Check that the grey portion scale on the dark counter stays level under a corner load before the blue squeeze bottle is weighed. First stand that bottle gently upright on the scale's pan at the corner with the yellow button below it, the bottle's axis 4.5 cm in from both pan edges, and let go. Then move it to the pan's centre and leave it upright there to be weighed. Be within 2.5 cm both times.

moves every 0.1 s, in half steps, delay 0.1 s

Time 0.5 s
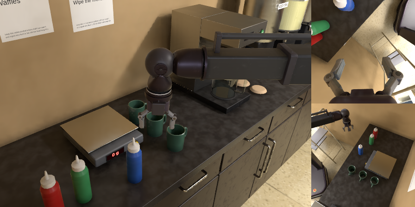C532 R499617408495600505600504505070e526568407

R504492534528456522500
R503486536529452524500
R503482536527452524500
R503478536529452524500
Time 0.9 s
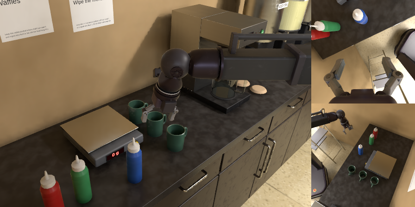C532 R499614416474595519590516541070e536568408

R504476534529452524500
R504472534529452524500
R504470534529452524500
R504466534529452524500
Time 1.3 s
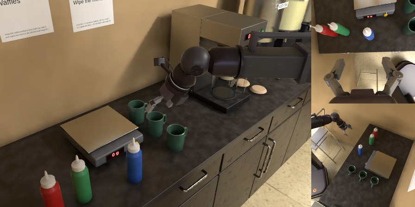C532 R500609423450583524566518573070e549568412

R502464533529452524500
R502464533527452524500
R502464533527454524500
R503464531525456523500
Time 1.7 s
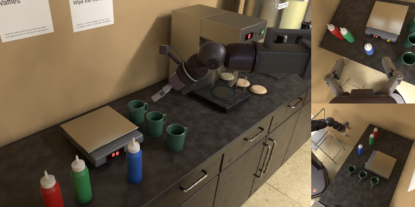C532 R500601430429568518533509594070e560568420

R503470525522464520500
R504478517516476513500
R501488509510486508500
hold
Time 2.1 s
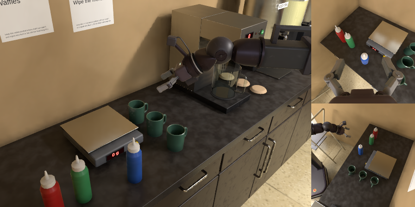C532 R501596434419558510513500599070e565568426

R499498502
hold
hold
R500502500
R500508500e500508500
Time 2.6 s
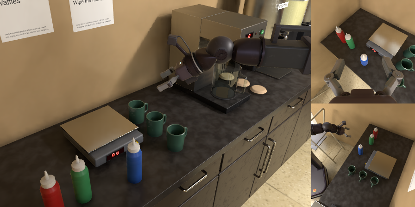C532 R500596434419558510512500599070e565568427

R500518500e500518500
R502526501e502526501
R500532500e500534500
R500540500e500538500
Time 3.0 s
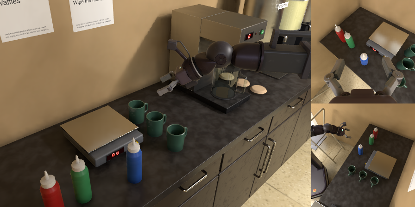C532 R501601434419558510512500599070e565573427

R500548500e497544501
R500554500e497544501
R500556500e496544500
R500554500e497544501
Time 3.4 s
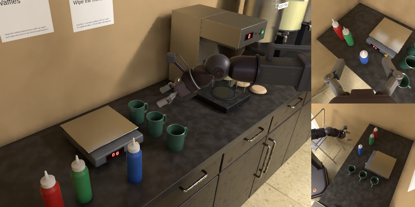C532 R501612434420559510512500599070e564583427

R501552503e499544502
R501552503e499544502
R500552500e498544499
R500552500e498544499
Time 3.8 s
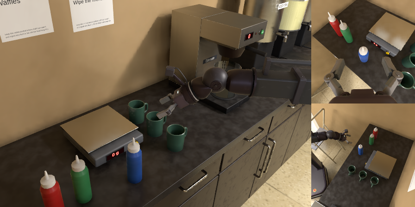C532 R501622434420559510512500599070e564593427

R500552500e500544500
R500552500e500544500
R500552500e500544500
R500552500e500544500
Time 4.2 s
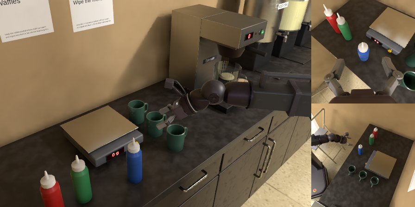C532 R501632434420559510512500599070e564603427

R500552500e500544500
R500552500e500544500
R500552500e499544502
R499550502e499544502
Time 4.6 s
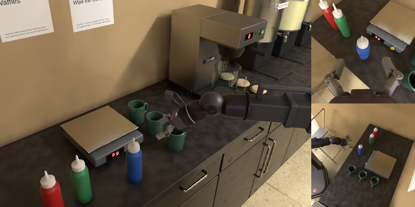C532 R501642434420559510512500599070e564613427

R501550503e500544500
R502552501e500544500
R500550500e500544500
R500550500e500544500
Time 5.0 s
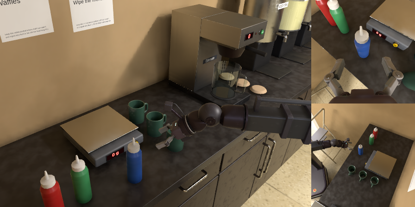C532 R501652434420559510512500599070e564623427

R500552500e500544500
R500552500e500544500
R500552500e498544499
R500550500e500544500
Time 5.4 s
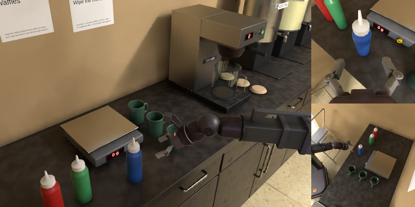C532 R501662434420559510512500599070e564633427

R500546500e502544501
R500540500e504544501
R502532501e504538501
R502522501e502524501
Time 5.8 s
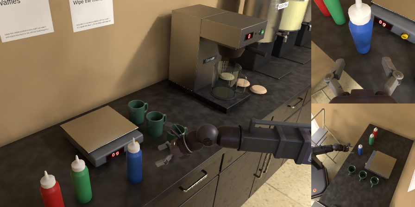C532 R501671434419558510512500599070e565643427

R500512500e500512500
hold
hold
hold
hold
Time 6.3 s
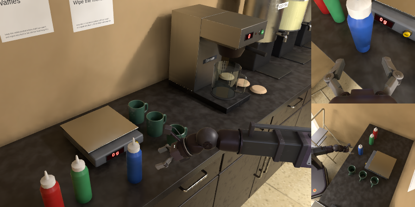C532 R501672434419558510512500599070e565644426

R480500503
R457500505
R436500505
R429500506
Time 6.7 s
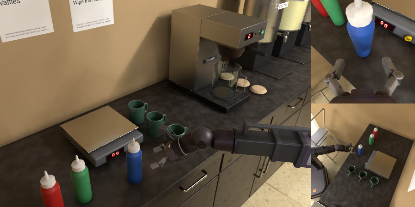C532 R493672434419558510512500599070e557644427

R431500505
R442500505
R459498505
R474498505
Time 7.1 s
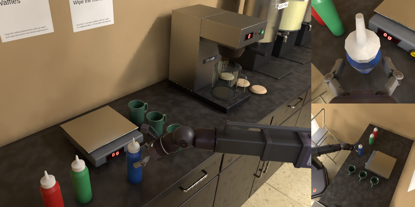C532 R480672435419558510512500599070e544644428

hold
hold
R500500500500500500481
hold
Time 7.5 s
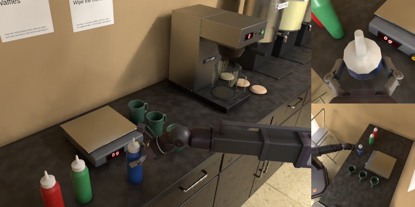C532 R478672436419558510512500599069e543644429

R500500500
hold
R500500500500500500493
hold
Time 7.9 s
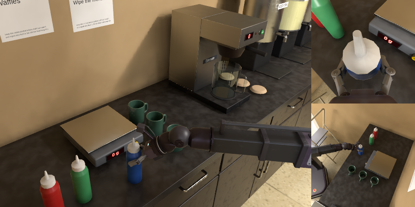C532 R478672436419558510512500599055e543644429

hold
R500500500500500500504
hold
hold
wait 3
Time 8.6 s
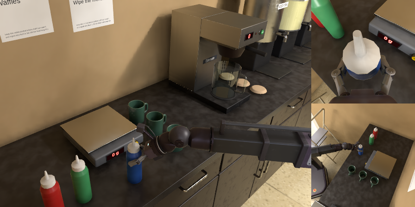C532 R478672436419558510512500599055e543644429

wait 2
R500496500
R500484500e500484500
R500466500e500468500
R502452501e502458501
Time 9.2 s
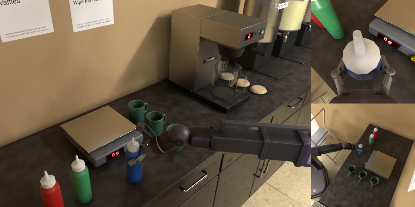C532 R478669436419558510512500599055e542641429

R502440501e506454500
R502442501e506456500
R502446501e502456501
R502446501e502456501
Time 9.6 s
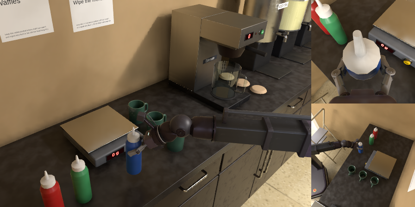C532 R478658436418556510512500599055e543631429

R500450500e500456500
R500462500e496458500
R500480500
hold
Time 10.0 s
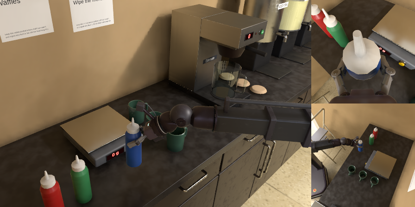C532 R478651436419558510512500599055e542622429

hold
hold
hold
R497498518500502500500
R493498538500504500500
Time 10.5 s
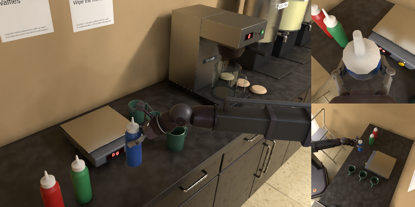C532 R478651436419558510512500599055e542623430

R487498566500506500500
R483498586500510500500
R479498595500512500500
R480498600500512500500
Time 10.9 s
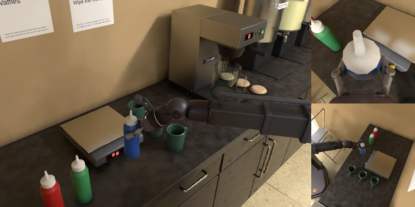C532 R475651451420558515518500598055e538623442

R480498598500512500500
R480498598500512500500
R480498600500512500500
R480498598500510500500
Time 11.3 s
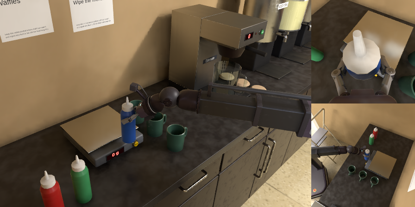C532 R470651473421558522526500596055e532623458

R481498591500510500500
R482498583500510500500
R487498564501508498500
R492498542501506498500
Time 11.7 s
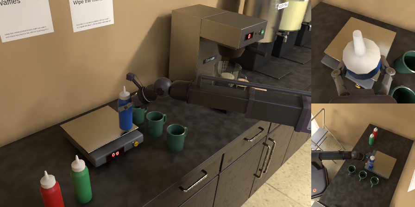C532 R466651492423558527533500594055e526622472

R498498521
hold
hold
hold
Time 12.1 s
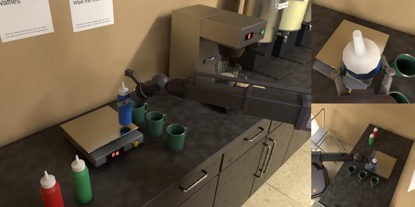C532 R465651496424558529535500594055e526622474

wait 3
R500502500
R500504500
R500504500e503508499
R503506499e502510501
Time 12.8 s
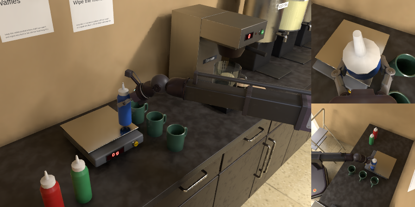C532 R465651496424558529535500594055e525623474

R503508499e502512501
R500508500e500510500
R500508500e500510500
R502508501e502512501
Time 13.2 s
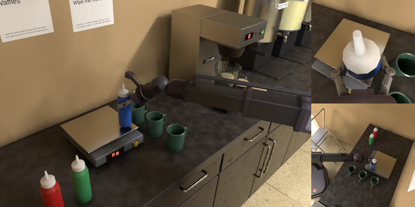C532 R465653496424558529535500594055e525625474

R503508499e502512501
R502508501e500510500
R500506500e500510500
R500506500e500510500
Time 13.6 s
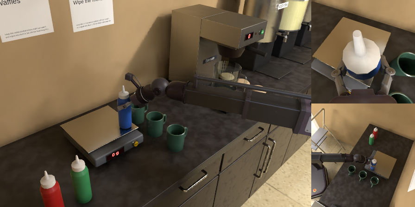C532 R465655496424558529535500594055e526627474

R501506498e500508500
R503504499e502508501
R500498500e500498500
Re499496502
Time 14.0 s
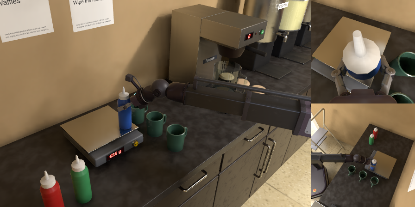C532 R465656495423557529535500594055e526628473

hold
hold
hold
R500500500500500500515
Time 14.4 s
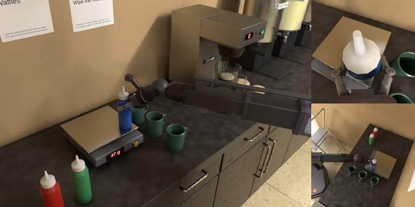C532 R465656495424558529535500594055e525627474

hold
hold
hold
hold
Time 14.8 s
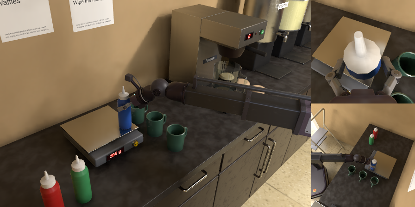C532 R465656495424558529535500594070e525627473

hold
R502500501
R510500497
R520500493
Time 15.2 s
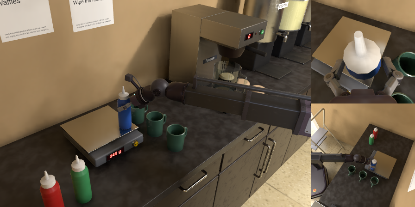C532 R465656495424558529535500594070e526627473

R530500488
R540500486
R545500484
R543500485
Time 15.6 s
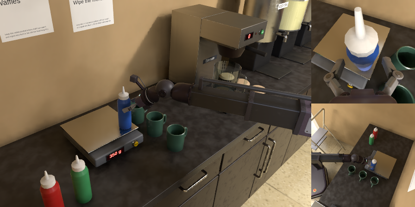C532 R472656493424558529535500594070e534627470

R533500487
R523500492
R510500496
hold
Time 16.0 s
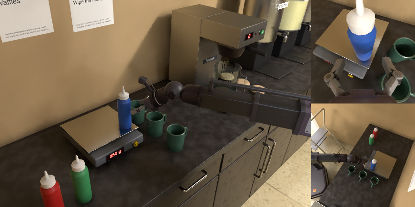C532 R479656490424558529535500594070e540627468

hold
hold
R487500506
R472498510499500502500
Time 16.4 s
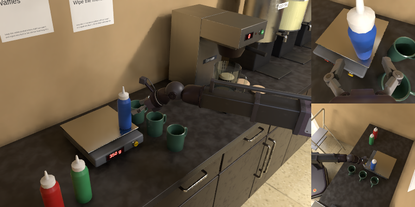C532 R478656490424558529535500594070e538627469

R457498515501500503500
R452498518501500503500
R455498516
R462498515
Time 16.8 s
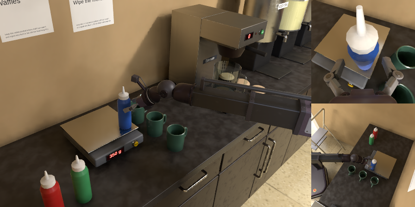C532 R468655494423557529535500594070e529627472

R472498510501500503500
R482498508
hold
hold
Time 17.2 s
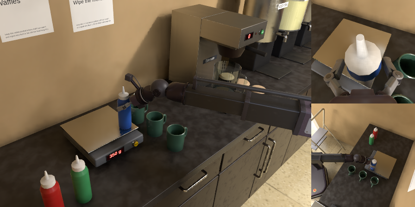C532 R464655496422556529535500594070e525628473

R502498501500500500481
hold
R500500500
hold
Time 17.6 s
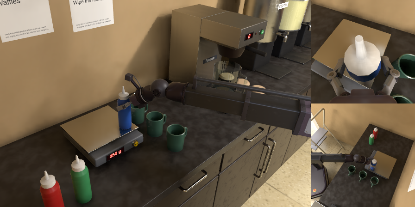C532 R464655496422556529535500594054e525628474

hold
R500500500500500500493
hold
hold
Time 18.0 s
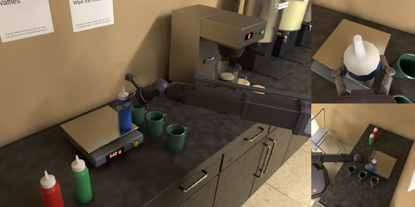C532 R464655496422556529535500594054e525628473

R498496499
R498488499e498486499
R500478500e498478499
R502478501e500480500
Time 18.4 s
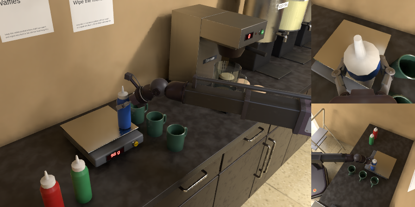C532 R464653495422556529535500594054e525625473

R502488501
hold
hold
hold
